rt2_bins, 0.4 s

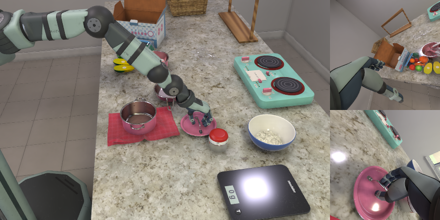R 406 -714 18, 0 1 -100, 71 -70 -1, 24, tips 13 21 104, 18 57 105, 3 57 105, -11 58 102. L 473 -75 446, 0 0 -100, -100 0 0, 81, tips 13 10 103, 18 -89 104, 3 -89 105, -11 -90 102. Camera -316 -1137 741, 61 49 -63, 61 -79 -3

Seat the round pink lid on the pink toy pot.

0 128 128 128 128 128 128 220 128 132 128 128 123 128 128 121 128 128 124 128 128 128 128 128 128 128 0 128 128 128 128 128 128 128 128 128 128 128 128
